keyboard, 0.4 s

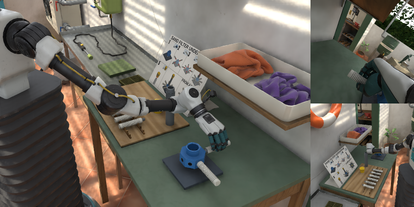R 248 764 925, 26 95 -16, 51 -28 -81, 18, tips 15 28 124, 21 62 125, 4 61 125, -12 59 122, -28 58 109. Base. Camera 832, 0 53 85, 100 1 0

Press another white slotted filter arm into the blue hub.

> a5 s1 x15
